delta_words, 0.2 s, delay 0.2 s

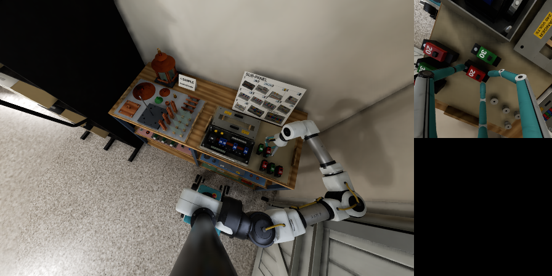R 430 920 294, 1 100 0, 39 0 92, 52, tips 0 -56 199, 18 10 199, -18 10 200. Base. Camera 989, -1 93 37, 100 1 0

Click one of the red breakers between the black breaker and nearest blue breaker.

R right 0 close 33t500525500i488492500m513493499 B500500500
